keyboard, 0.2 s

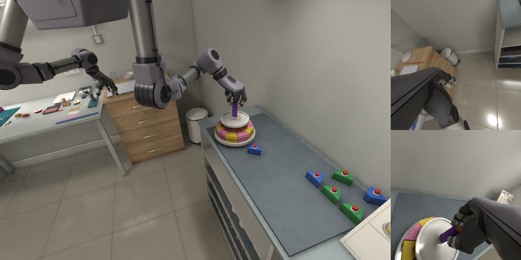R 134 411 749, 0 100 0, 91 0 -42, 23, tips 14 28 125, 22 66 125, 5 66 125, -12 42 56, -28 40 51. L -532 392 937, -19 94 -28, -48 -34 -81, 96, tips 15 12 123, 26 -105 124, 5 -106 125, -16 -106 122, -40 -102 103. Base. Camera 604, -6 58 81, 99 11 0

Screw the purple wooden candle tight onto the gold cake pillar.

R> a1 s1 q23 z7 ring 0 -1 5 little 0 0 2
